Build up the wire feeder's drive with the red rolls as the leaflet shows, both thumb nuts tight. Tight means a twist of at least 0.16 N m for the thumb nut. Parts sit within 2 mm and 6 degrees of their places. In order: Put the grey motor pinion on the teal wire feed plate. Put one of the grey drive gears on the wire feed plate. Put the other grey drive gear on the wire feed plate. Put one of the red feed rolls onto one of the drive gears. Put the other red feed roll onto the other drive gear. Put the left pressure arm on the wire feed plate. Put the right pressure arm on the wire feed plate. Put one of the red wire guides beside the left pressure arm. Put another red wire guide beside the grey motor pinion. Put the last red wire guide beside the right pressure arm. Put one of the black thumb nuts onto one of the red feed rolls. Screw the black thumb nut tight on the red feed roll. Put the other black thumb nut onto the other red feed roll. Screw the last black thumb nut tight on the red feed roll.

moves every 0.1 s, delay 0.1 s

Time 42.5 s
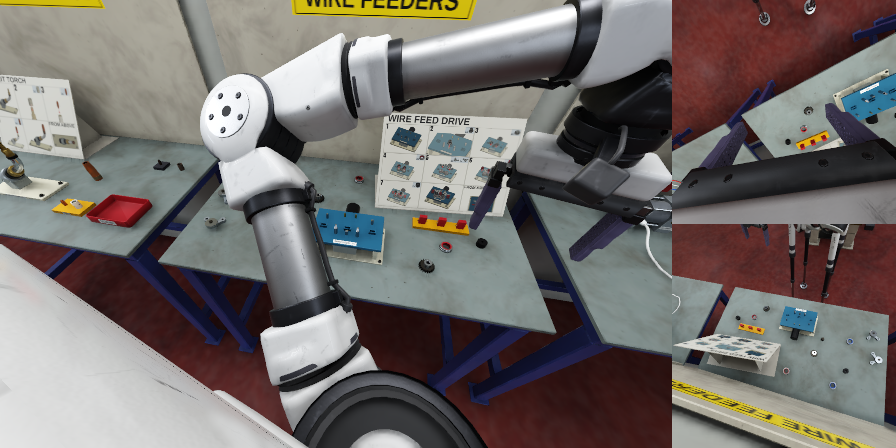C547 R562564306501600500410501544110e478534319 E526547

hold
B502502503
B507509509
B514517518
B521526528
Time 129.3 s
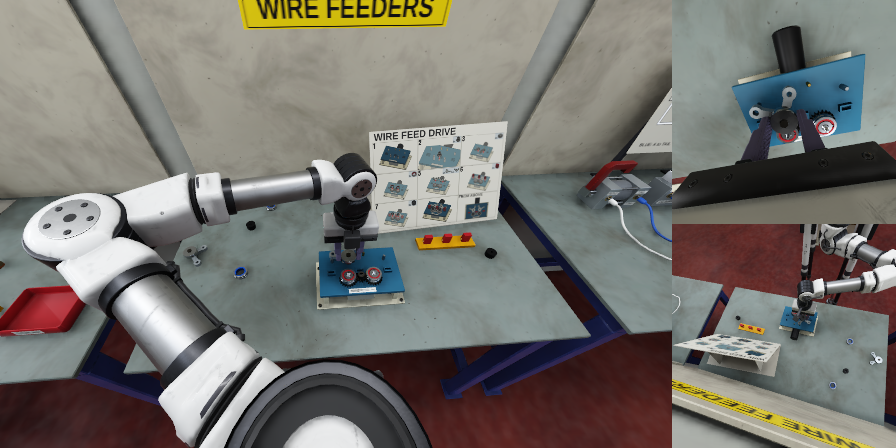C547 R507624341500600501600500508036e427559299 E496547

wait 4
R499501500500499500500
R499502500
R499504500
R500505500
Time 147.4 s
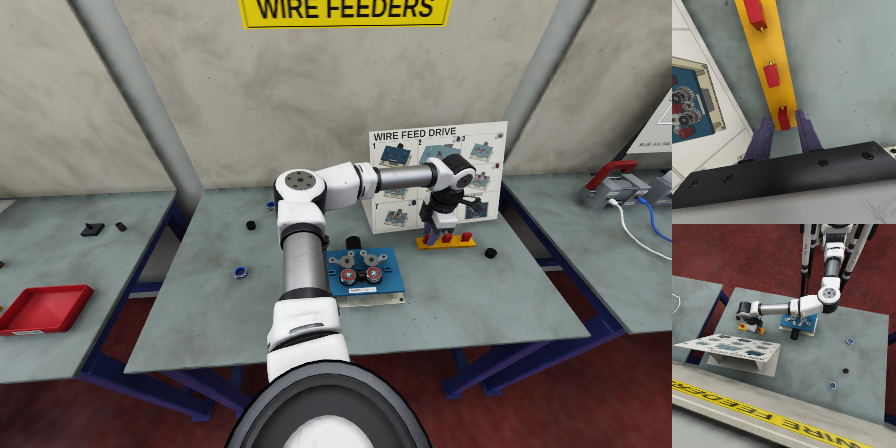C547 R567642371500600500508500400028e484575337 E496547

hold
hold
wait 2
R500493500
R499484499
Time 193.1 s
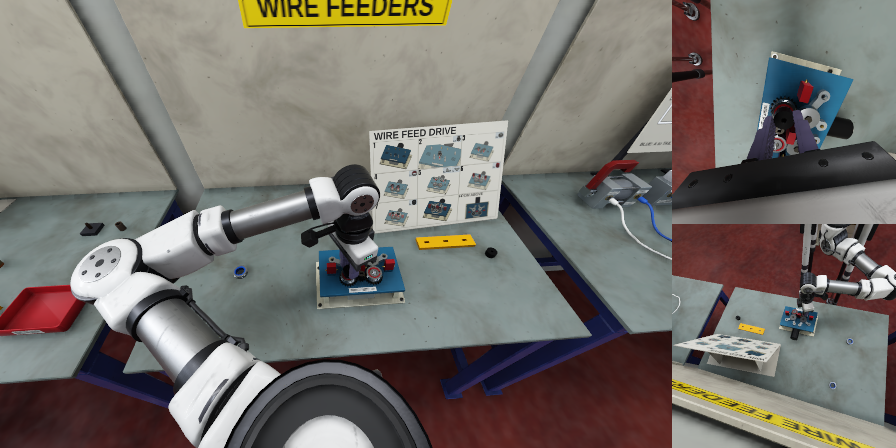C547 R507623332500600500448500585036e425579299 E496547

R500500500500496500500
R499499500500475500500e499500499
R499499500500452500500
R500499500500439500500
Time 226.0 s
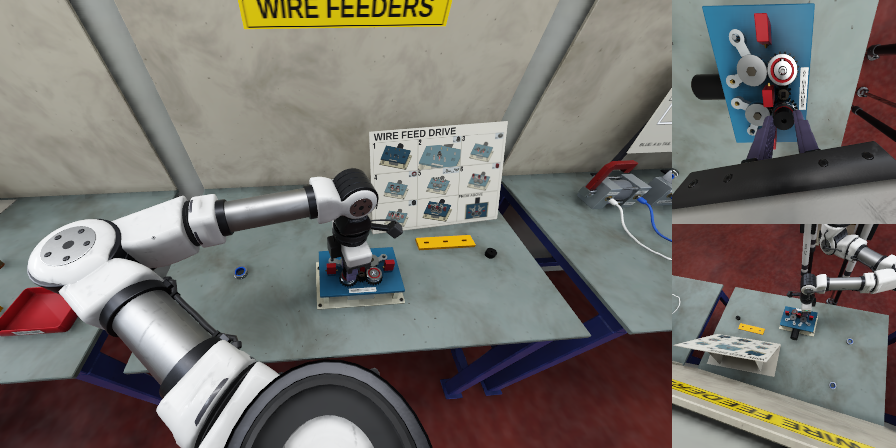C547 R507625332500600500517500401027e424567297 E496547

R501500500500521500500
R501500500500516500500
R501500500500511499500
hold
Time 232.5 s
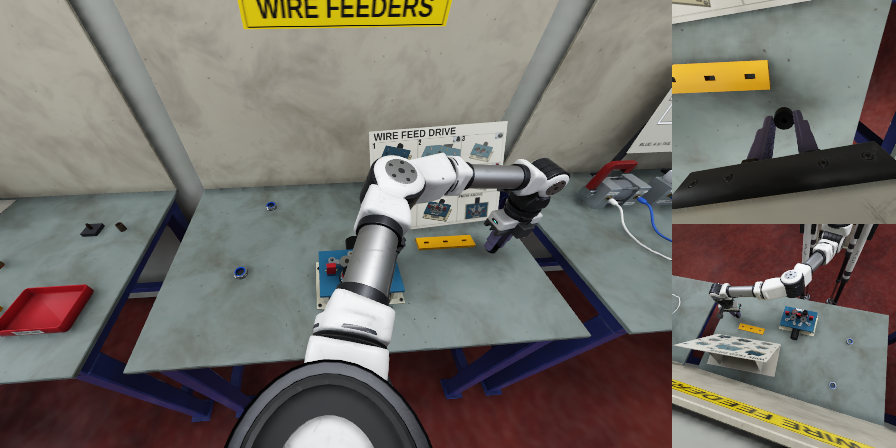C547 R606635360500600501595500531026e518564335 E496547

R444473482499477500500
R444474482499477500500
R443476482499477501500
R442478481499477501500
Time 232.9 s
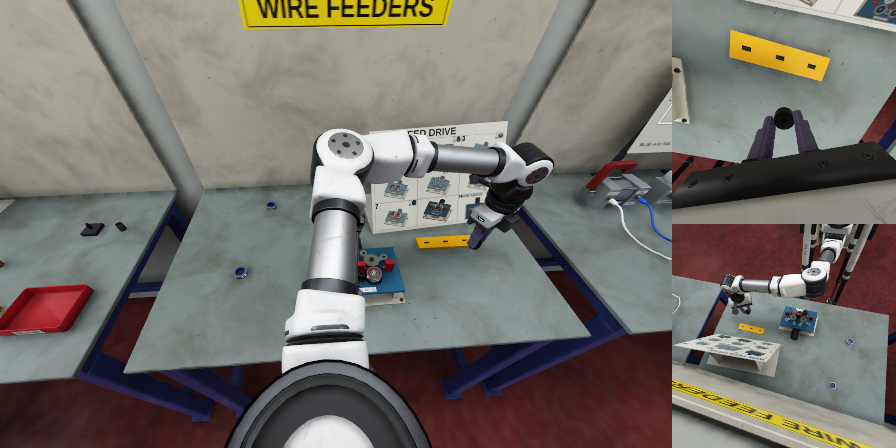C547 R584623353500600501581499559026e494552335 E496547

R441482480499477501500e442480485
R440486480499477500500e440496485
R440490480499477500500e439500481
R439493481499477500500e441497475
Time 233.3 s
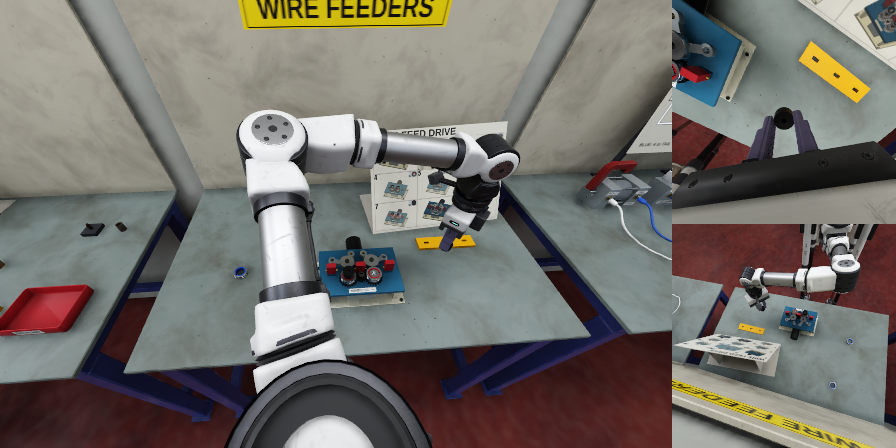C547 R560616345500600501557499582026e469548328 E496547

R439496480499477501500e443492469
R440499480499478501500e444492464
R446502482500480500500e452496464
R455504486500483500500e461497467
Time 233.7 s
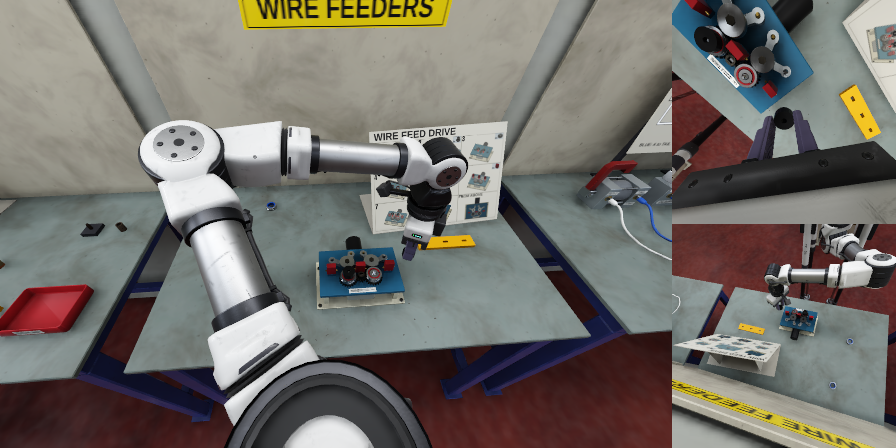C547 R535615337500600501529499596026e446545314 E496547

R468506490499488500500
R479508493499494501500
R489508496
R495506499500499500500
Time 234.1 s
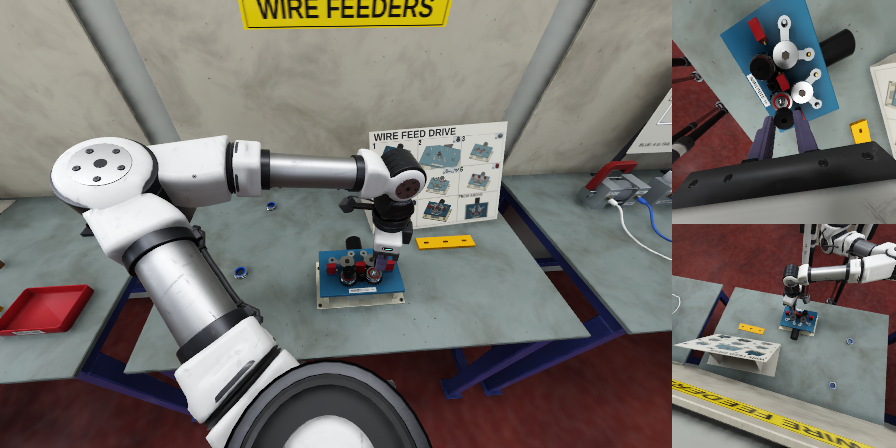C547 R523618333500600500515500599026e438545307 E496547

hold
hold
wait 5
R500501500
R499502500
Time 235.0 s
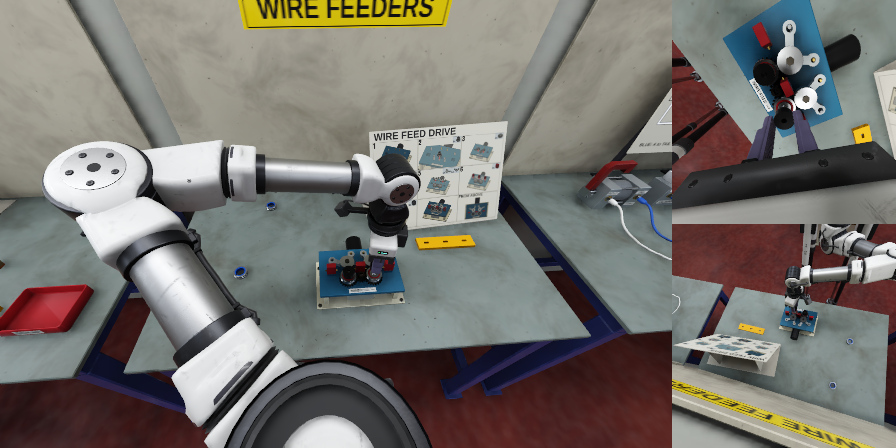C547 R523619333500600500514500599026e438546306 E496547

R499503501500500499500
R499504501
R500505500
R500505500
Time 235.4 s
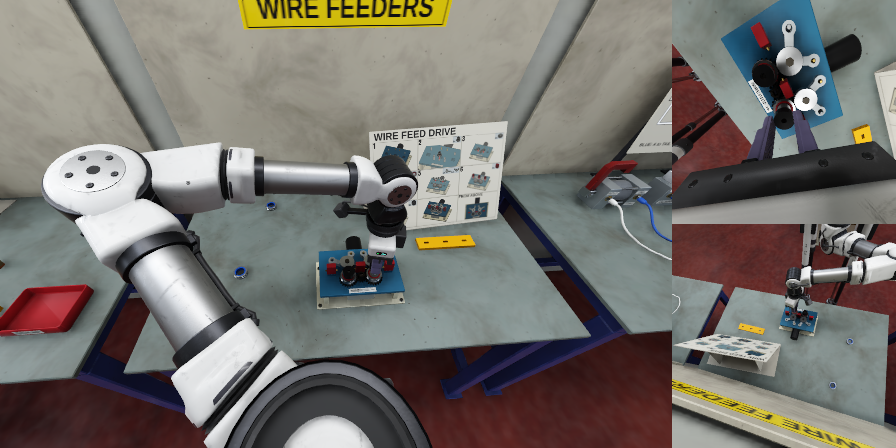C547 R522620333501600500514500599026e437547306 E496547

R500505500
R500505500
R500505500
R500505500
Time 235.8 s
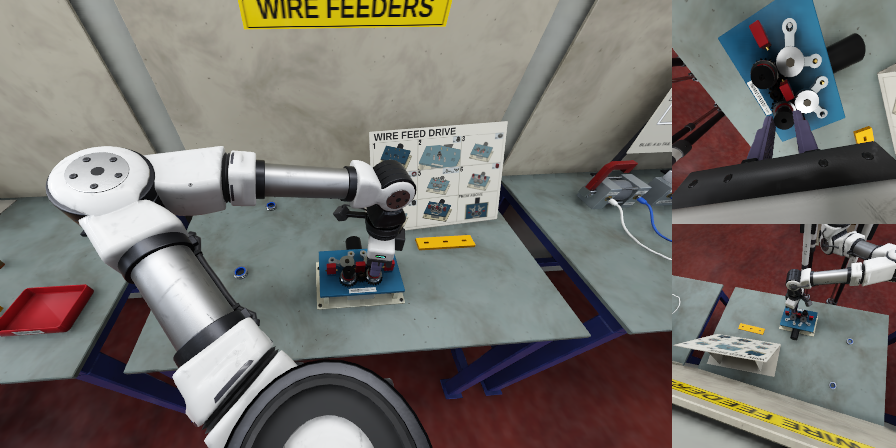C547 R522622333501600500514500599026e437548307 E496547

R500504500
hold
hold
R500502500500525500500
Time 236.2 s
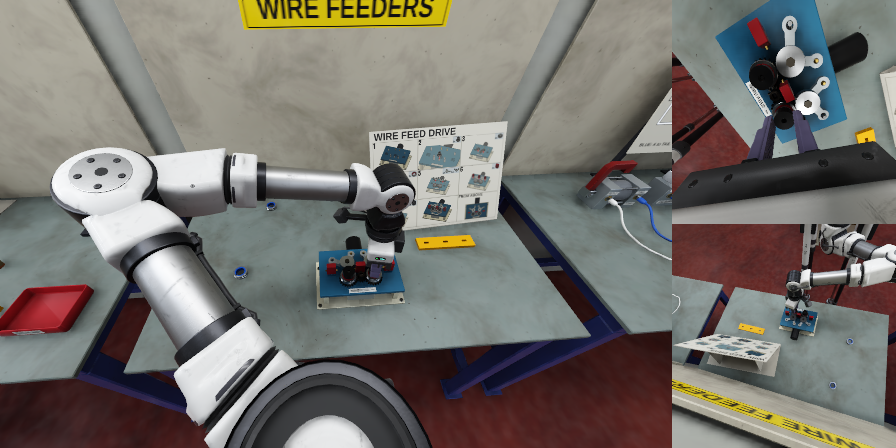C547 R522623333501600500514499599026e438548307 E496547

R500502500500549500500
R500501500500562500500e497520505
R501501500500563500500
R501501500500563500500
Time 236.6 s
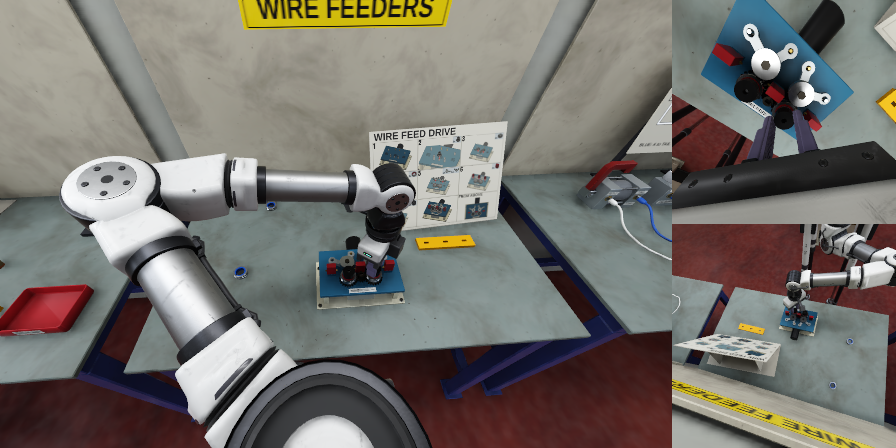C547 R522623333500600500572500570026e436554309 E496547

R501501500500563500500
R501501500500563499500
R501501500500563499500
R501501500500563500500e499519504
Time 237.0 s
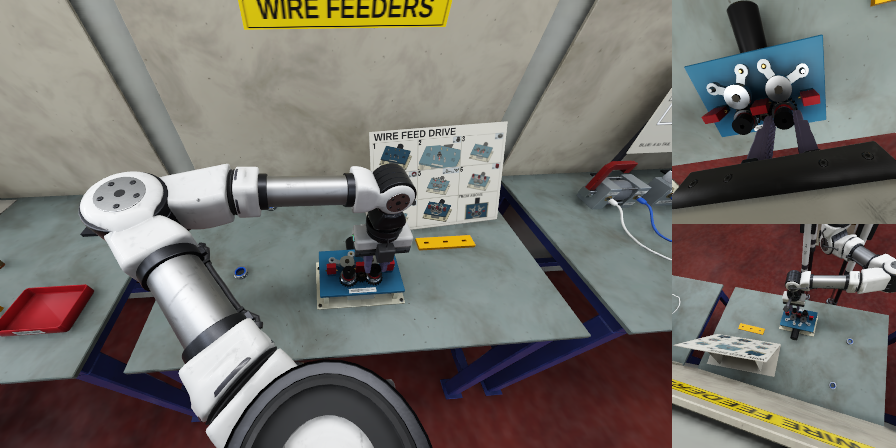C547 R523623333500600500599500489026e436560310 E496547

R501501500500563500500
R501501500500563499500
R501501499500563499500
R501501499500563499500
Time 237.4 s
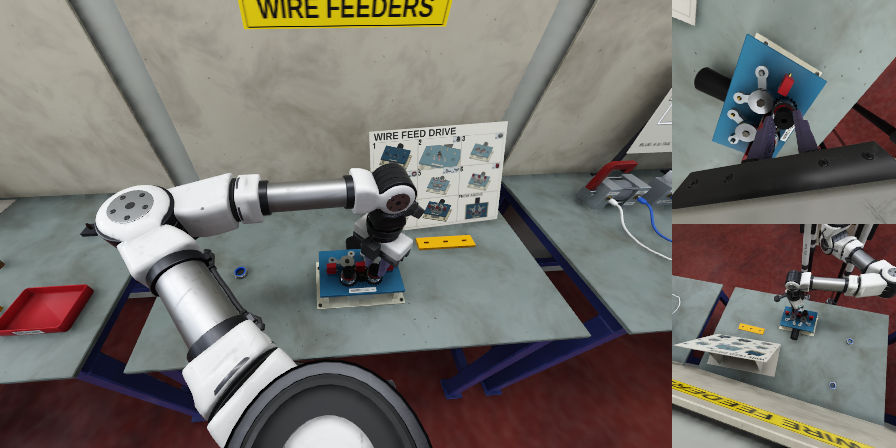C547 R523623333500600500555500416026e435566311 E496547

R501501499500564500500
R501501499500564500500
R501501499499563500500
R501501499499563500500
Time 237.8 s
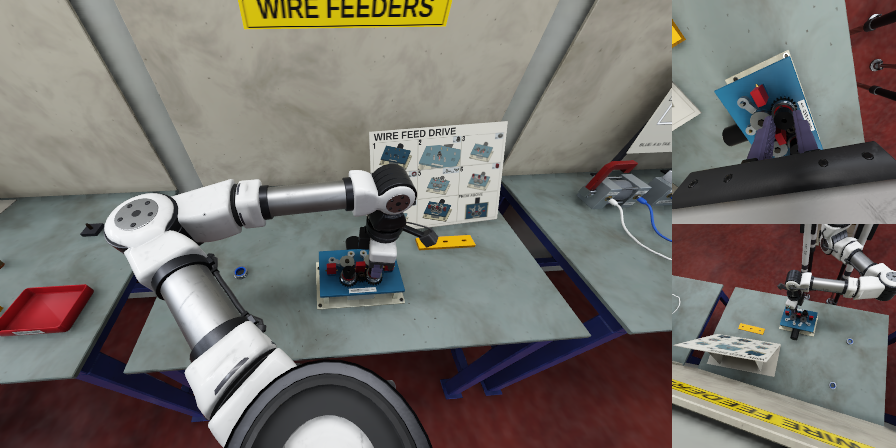C547 R523623333500600501470501405026e436570311 E496547

R501501499500563499500
R501501499500563499500e501513501
R500501499499563500500
R500501499500563500500
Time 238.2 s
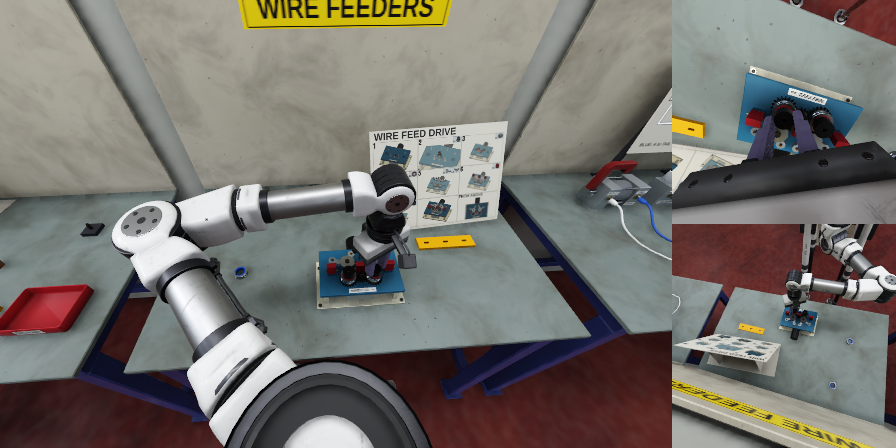C547 R522623333500600501407500463026e436574312 E496547

R500500499500563500500
R500500500500563500500
R500500500499563500500e500511501
R501500500500563500500
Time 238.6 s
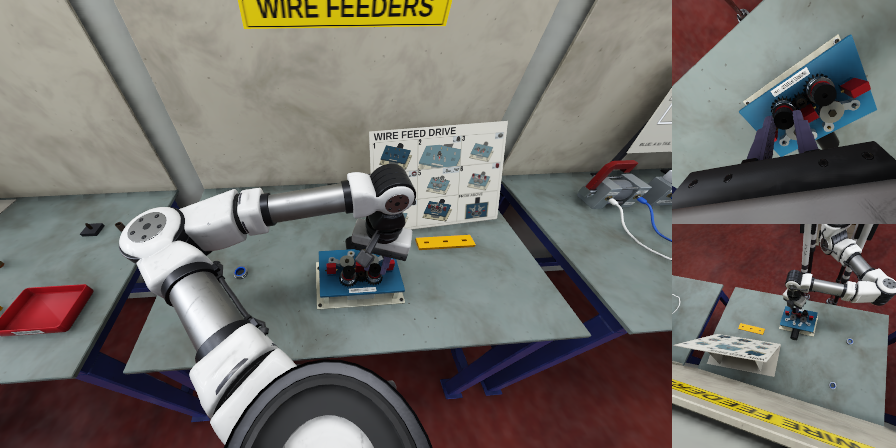C547 R522623333500600500412500548026e436577312 E496547

R501500500500559500500
R501500500500538500500
R501500500500515500500
hold
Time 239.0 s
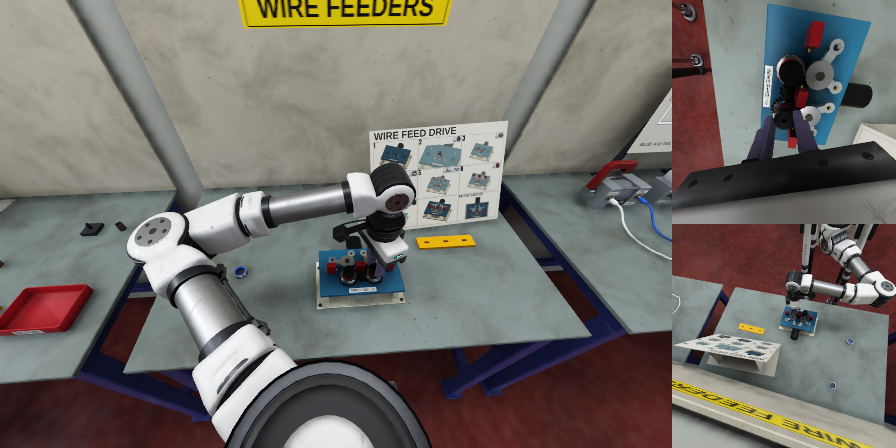C547 R522623333500600500461500592026e436579312 E496547

hold
R501500500500500500510
R501500500500500500507
hold
hold
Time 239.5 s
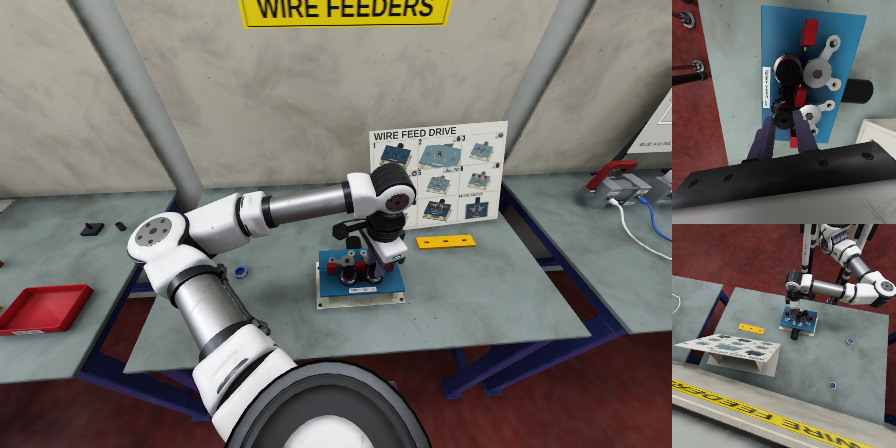C547 R522623333500600500462500593036e436579313 E496547

R500500500500496500500
R500499500500475500500
R500499500500452500500
R500499501500439500500e498495499
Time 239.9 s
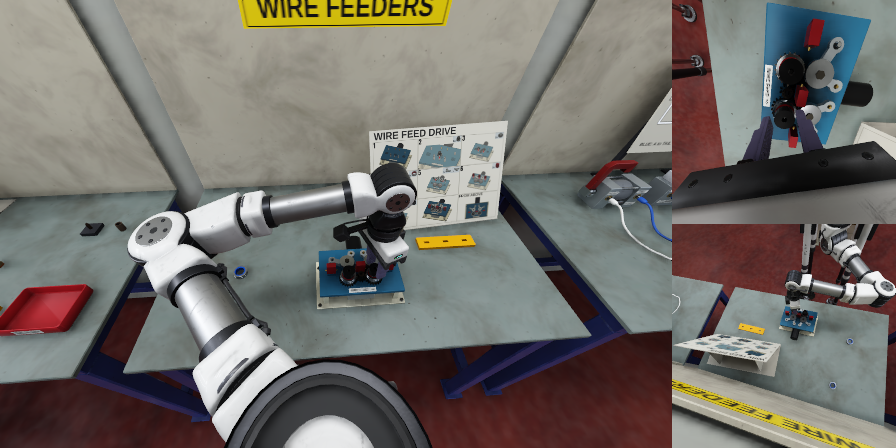C547 R523623333500600500442500582033e436577312 E496547

R500500501500437500500
R500500500500437500500
R500500500500437500500
R500500500500437500500
